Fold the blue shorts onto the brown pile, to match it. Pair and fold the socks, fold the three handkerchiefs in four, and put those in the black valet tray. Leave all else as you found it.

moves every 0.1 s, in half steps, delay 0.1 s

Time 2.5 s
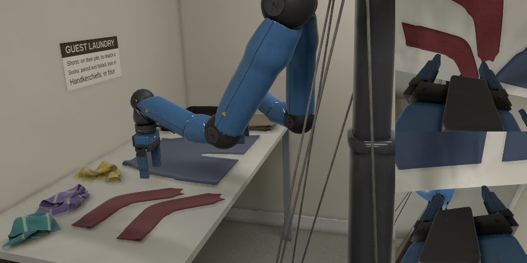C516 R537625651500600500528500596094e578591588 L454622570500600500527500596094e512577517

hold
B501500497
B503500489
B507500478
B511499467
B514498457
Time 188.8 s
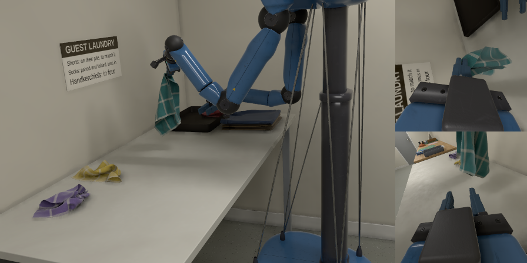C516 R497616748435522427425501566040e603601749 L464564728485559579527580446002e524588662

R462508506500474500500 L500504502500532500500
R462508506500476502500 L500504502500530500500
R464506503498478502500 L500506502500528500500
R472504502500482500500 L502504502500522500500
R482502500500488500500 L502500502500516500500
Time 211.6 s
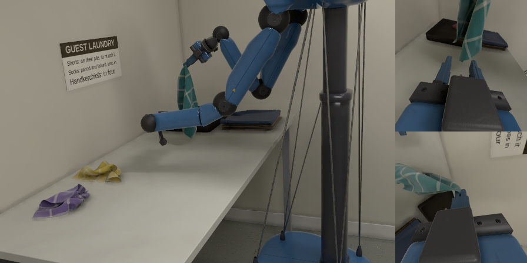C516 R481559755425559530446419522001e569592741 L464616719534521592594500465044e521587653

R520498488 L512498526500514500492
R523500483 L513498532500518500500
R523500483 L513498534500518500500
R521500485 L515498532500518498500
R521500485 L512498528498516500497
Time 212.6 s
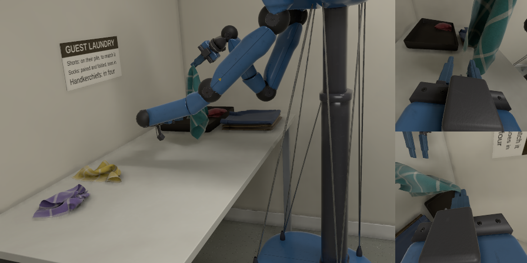C516 R490559749425559530446419522001e574594738 L469616733556520580582500443036e507575664

R502500500
hold
hold
hold
hold
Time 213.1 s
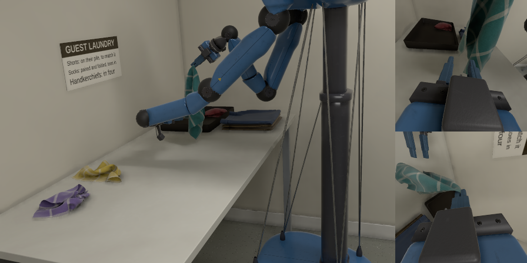C516 R491559749425559530446419522001e574594738 L469616733556521580582500443036e507575664

hold
hold
R500498500
hold
hold
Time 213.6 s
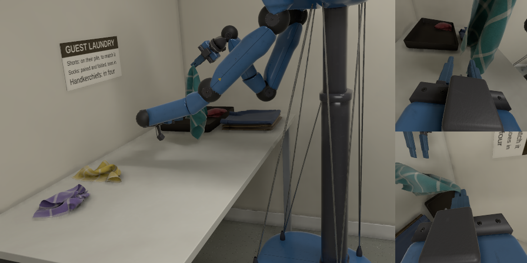C516 R491559749425559530446419522001e574594738 L469616733556521580582500443036e507575664

hold
hold
hold
hold
hold
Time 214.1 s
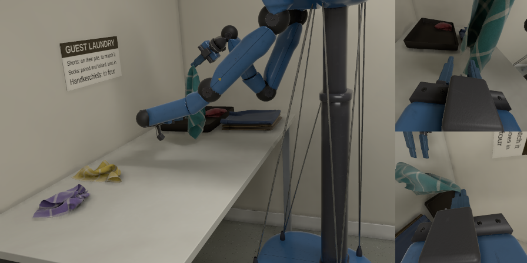C516 R491559749425559530446419522001e574594738 L469616733556521580582500443036e507575664

hold
hold
hold
hold
hold
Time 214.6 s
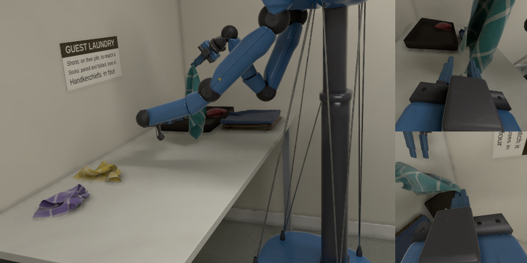C516 R491559749425559530446419522001e574594738 L469616733556521580582500443036e507575664

hold
hold
hold
hold
hold
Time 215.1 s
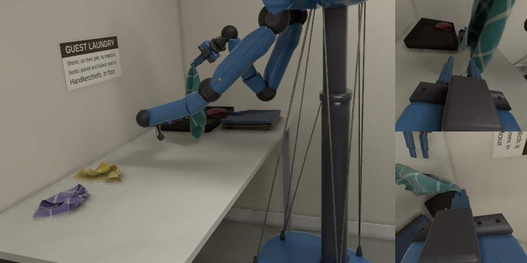C516 R491559749425559530446419522001e574594738 L469616733556521580582500443036e507575664

hold
hold
hold
hold
hold
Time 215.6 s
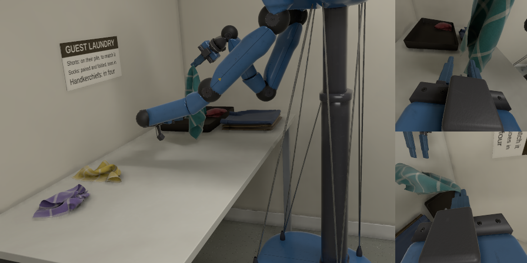C516 R491559749425559530446419522001e574594738 L469616733556521580582500443036e507575664

hold
hold
hold
hold
hold
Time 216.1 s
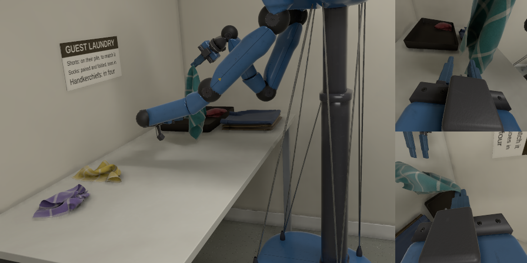C516 R491559749425559530446419522001e574594738 L469616733556521580582500443036e507575664

hold
hold
hold
hold
hold
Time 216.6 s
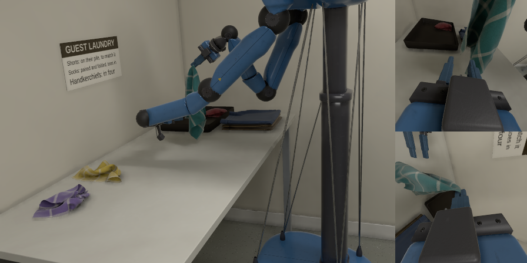C516 R491559749425559530446419522001e574594738 L469616733556521580582500443036e507575664

hold
hold
hold
hold
hold
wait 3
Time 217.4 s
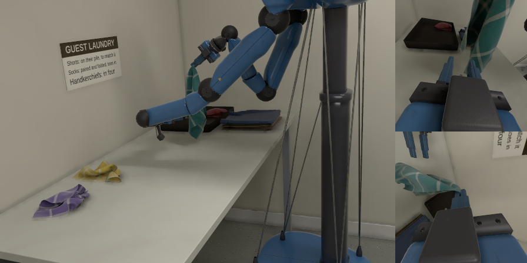C516 R491559749425559530446419522001e574594738 L469616733556521580582500443036e507575664

hold
hold
hold
hold
hold
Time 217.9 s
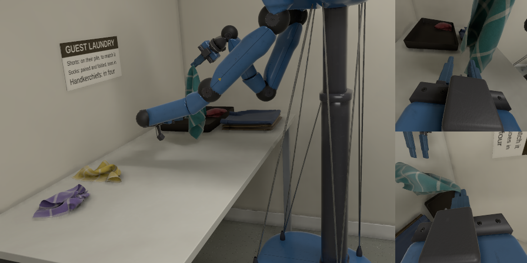C516 R491559749425559530446419522001e574594738 L469616733556521580582500443036e507575664

hold
hold
L508500509
L515502521500502500503
L523506534
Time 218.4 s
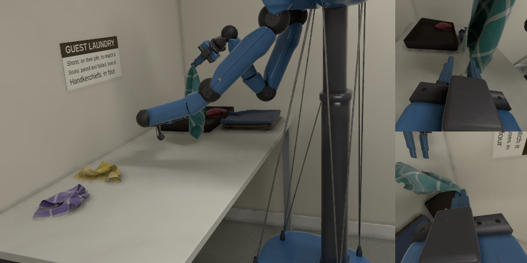C516 R490559749425559530446419522001e574594738 L470616734556521580582500443036e508575664

L529506543
L534508548
L534508546500500500503
L526506536500500500495
L517504525
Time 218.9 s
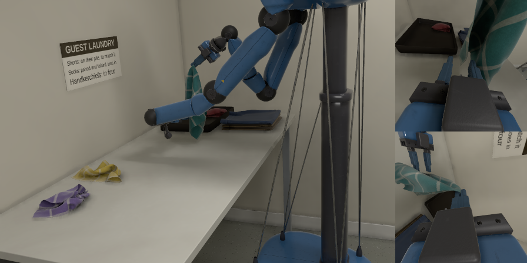C516 R491559749425559530446419522001e574594738 L478618745557521580581500442039e513578669

L509502512
hold
L500500500
L500500500500500500482
hold
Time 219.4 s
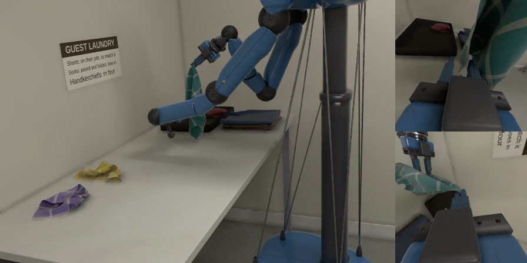C516 R490559749425559530446419522001e574594738 L480619749557521580582500442034e515579671

hold
hold
L502500498500500502484
hold
L500498500
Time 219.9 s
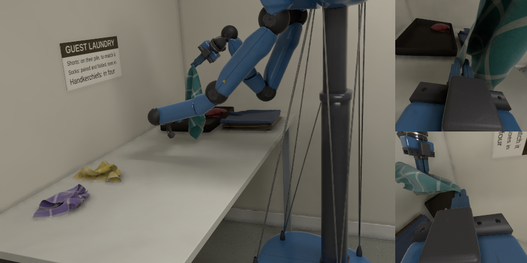C516 R491559749425559530446419522001e574594738 L480619749557521580581500442002e515579670

hold
hold
hold
hold
hold
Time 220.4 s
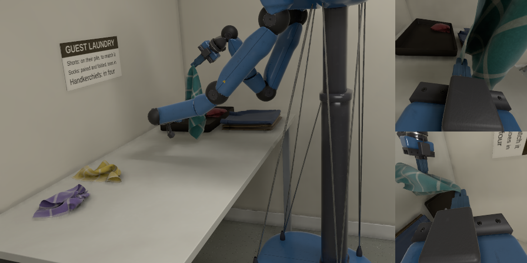C516 R491559749425559530446419522001e574594738 L480619749557521580581500442002e515579670

hold
hold
hold
hold
hold
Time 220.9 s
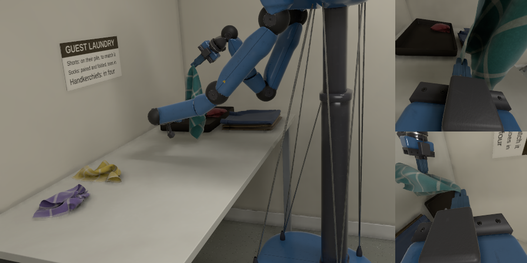C516 R491559749425559530446419522001e574594738 L480619749557521580581500442002e515579670

hold
R504500501500496500500 L496496493496498503500
R508498500502492500500 L492492483496498509500
R511498502502486498500 L488486474493496516500
R515498501500480498500 L485482466490494519500
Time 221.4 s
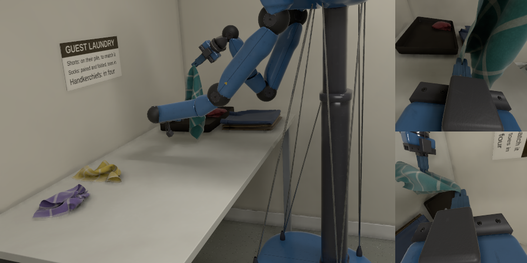C516 R492559749424559527444419519001e575594739 L478618746554526580582503443002e517581669

R516498501500476498500 L484478462486494521500
R515500501500476498500 L484476460484494524500
R515502503500476498500 L481474459487494525500
R515504501502474498500 L481474459487494525500
R514506499502474498500 L484474460487494525500
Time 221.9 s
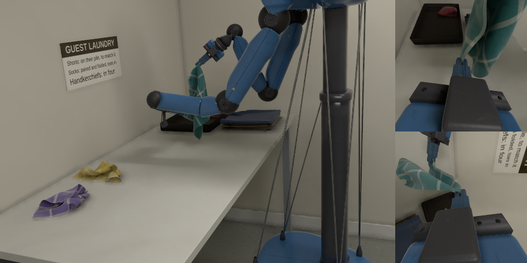C516 R496559749421561510440421506001e577595744 L473611735541547578584514447002e524588662

R512508500499474496500 L484474462485494526500
R512510500499474496500 L484474462484494524500
R512512498502476498500 L486472462486494523500
R510514498502476498500 L486474464487494525500
R510516498500474498500 L487474466485494526500
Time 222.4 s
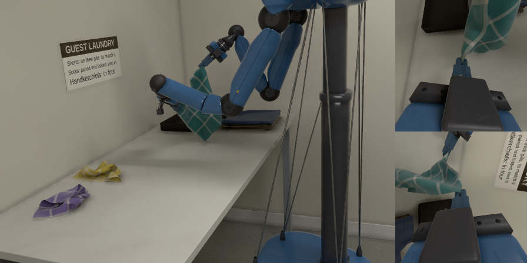C516 R499562749423563491438422490001e580596749 L469604724523566572582527450002e528590659

R509518496500474498500 L487472466485494526500
R507520496502476498500 L489474466487494525500
R507522494501476496500 L491476465487494525500
R507522493499474496500 L491474467484494524500
R505524493500474498500 L489474468484494524500
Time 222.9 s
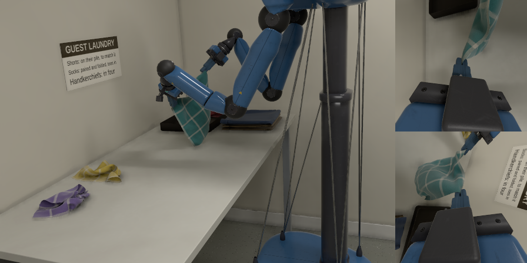C516 R501567748428565475440424476001e584597752 L466597716503577564578539450002e531592657

R505526493502474498500 L490476469485494526500
R505528493502476498500 L494476471487494525500
R502528491502476498500 L494476471487494525500
R502530489502474498500 L494474471485494526500
R502530489499476496500 L496474472485494526500
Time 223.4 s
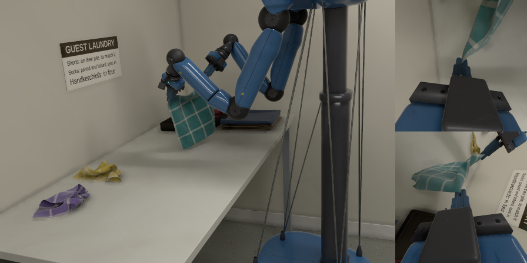C516 R502576746439567457447426460001e586598753 L464590706478583551569550448002e533593657

R500530490499478496500 L497478476486494523500
R500528490502478498500 L498480478488494521500
R500522492502482500500 L498482482491496516500
R499514494500488500500 L500488488494496511500
R499506496 L499494494497498507500
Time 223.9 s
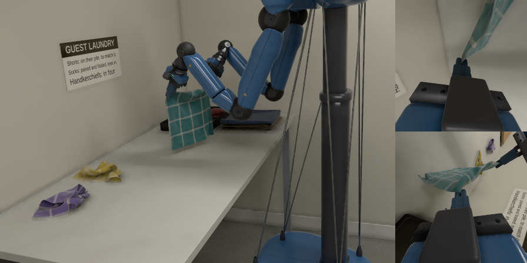C516 R502583743450568447454427450001e586598754 L463584700459582540562557446002e537595658

L500498498498500502500
hold
R500500500
hold
hold
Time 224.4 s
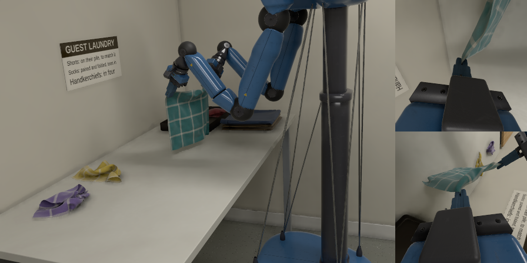C516 R502584743450568446454427450001e586598754 L463584699458582538561557445002e537595658

hold
hold
hold
hold
hold
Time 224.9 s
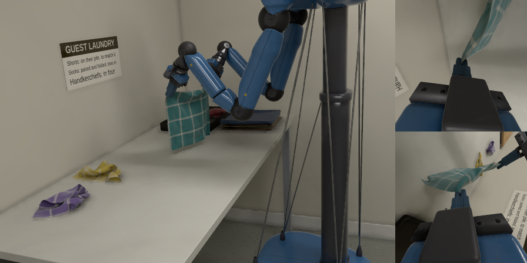C516 R502584743450568446454427450001e586598754 L463584699458582538561557445002e537595658

hold
hold
hold
hold
hold
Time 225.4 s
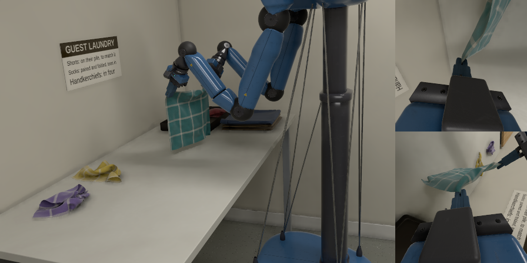C516 R502584743450568446454427450001e586598754 L463584700458582538561557445002e537595658

hold
hold
hold
hold
hold
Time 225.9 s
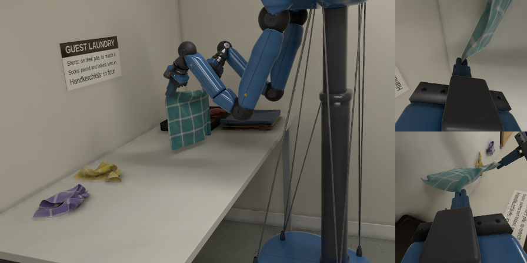C516 R502584743450568446454427450001e586598754 L463584700458582538561557445002e537595658

hold
hold
hold
hold
R502500500 L500500500
R502508500502500498500 L502508500
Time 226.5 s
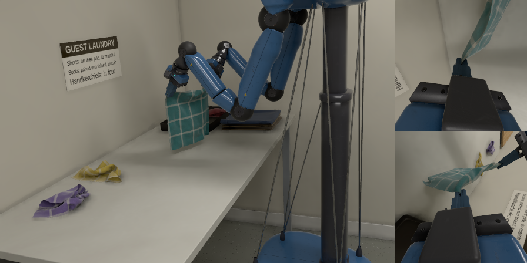C516 R502584743450568446454427450001e586598754 L463584700458582538561557445002e537595658

R504518497 L504518499498500498500
R507528494 L505528497497500496500
R511532492502500498500 L511532492497500496500
R517530484 L517530484495500497500
R524528479504500499500 L524528479495500497500
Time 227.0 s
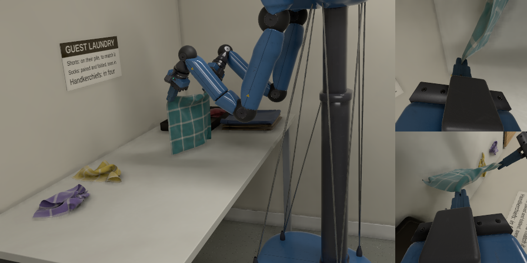C516 R503589742451569446453428449001e590599752 L464589699459583537562555444002e541596656

R529526474 L529524474495500497500
R533522471502500498500 L532522469495500495500
R535524470 L533524471497500495500
R531526471 L531526473497502496500
R527528474502498500500 L529528474495502497500
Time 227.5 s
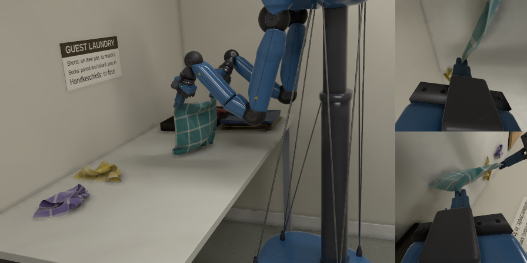C516 R511597734453571448452430448001e602601747 L472597692463587534564550442002e550599652

R528528476 L527528474495500495500
R528530476 L526530476497500495500
R528530476 L528532476497500495500
R528530476500500498500 L527530474495500497500
R527530474502500498500 L527530474495500497500
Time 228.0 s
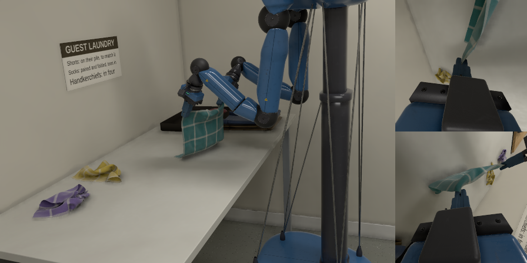C516 R519605727453572448452430447001e615602744 L480605685467589531566545440002e560601648

R528530476 L526532476495500495500
R528532476502500500500 L526532476495500495500
R526532476502500498500 L528532476494500493500
R526530476502500498500 L526530476494500493500
R526530478502500498500 L524528479495500495500
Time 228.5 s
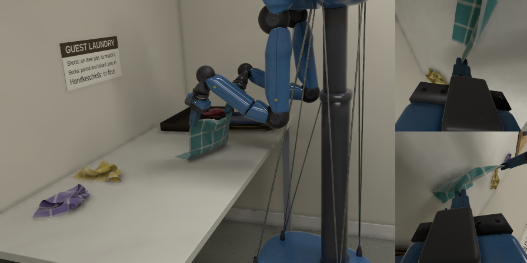C516 R526614721454573449451432446001e627600743 L487614678471592527568539438002e570602645

R524526479 L522526479495500495500
R517520484502500500500 L517520484
R512514489 L512516489498500498500
L505508495498500498500
R502502500
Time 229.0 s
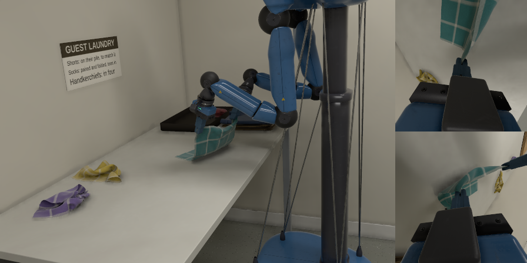C516 R532620716455574450450433445001e635598745 L492620673474594524569535437002e577601643

L500500500
hold
hold
hold
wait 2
R495502505 L495500507500500498500
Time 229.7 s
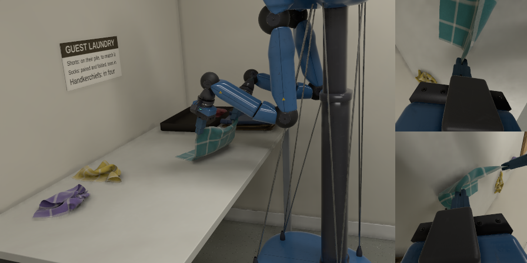C516 R532621716455574450450433445001e635598745 L493621673475594523569534437002e577601643

R490504510500502500500 L488504513497502496500
R485506515500506500500 L480508521495504495500
R479510519500506500500 L473510526493506493500
R475514519500506500500 L470514531492506491500
R475516519500506500500 L470518531492506491500
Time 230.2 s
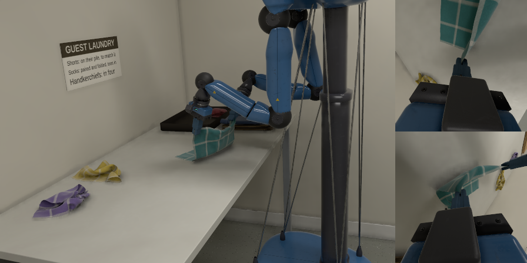C516 R529622719454574452448433447001e633599744 L489622677479596520569529434002e570602645

R479520519 L471522528489504488500
R479520519500502502500 L471524528485502485500
R479524517 L471528528483500485500
R480530514 L475530526483500485500
R482530512498500500500 L475532526484500483500
